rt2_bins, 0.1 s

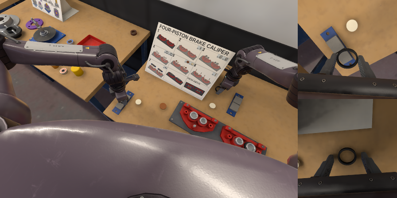R 589 -358 18, 0 0 -100, 93 -38 0, 66. L 374 198 97, 0 0 -100, -86 -50 0, 50. Base. Camera 118 11 698, 42 8 -90, 19 -98 0

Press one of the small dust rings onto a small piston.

0 128 128 127 128 128 128 171 128 128 128 128 128 128 157 128 128 128
